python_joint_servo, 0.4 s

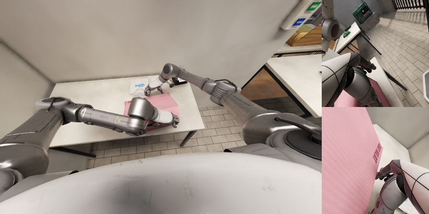R joints 50 27 -55 58 -87 60 110, 626 -29 66, 0 0 -100, -2 100 0, 101, tips 9 -10 133, 24 102 137, 6 112 135, -12 113 132. L joints 52 34 -87 137 34 -61 21, 337 -59 152, 7 1 -100, 5 100 1, 104, tips 9 11 132, 25 -111 135, 7 -112 136, -11 -113 131. Torso joints 840. Base. Camera 124 -9 723, 51 -7 -86, -13 -99 0
right.servo_j([0.865, 0.473, -0.962, 1.018, -1.520, 1.049, 1.922])
right.gripper.move(0.101)
right.move_thumb(0.009, -0.010, 0.133)
right.move_index(0.024, 0.102, 0.137)
right.move_middle(0.006, 0.112, 0.135)
right.move_ring(-0.012, 0.113, 0.132)
left.servo_j([0.902, 0.601, -1.523, 2.391, 0.598, -1.056, 0.372])
left.gripper.move(0.104)
left.move_thumb(0.009, 0.011, 0.132)
left.move_index(0.025, -0.111, 0.135)
left.move_middle(0.007, -0.112, 0.136)
left.move_ring(-0.011, -0.113, 0.131)
torso.move(0.840)
base.move(0.000, 0.000, 0.000)

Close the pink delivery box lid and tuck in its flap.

right.servo_j([0.865, 0.473, -0.962, 1.018, -1.521, 1.050, 1.920])
right.gripper.move(0.102)
right.move_thumb(0.008, -0.010, 0.133)
right.move_index(0.025, 0.104, 0.136)
right.move_ring(-0.011, 0.113, 0.132)
left.servo_j([0.882, 0.600, -1.531, 2.369, 0.585, -1.037, 0.359])
left.gripper.move(0.103)
left.move_thumb(0.009, 0.011, 0.133)
left.move_index(0.025, -0.113, 0.135)
left.move_ring(-0.012, -0.114, 0.132)
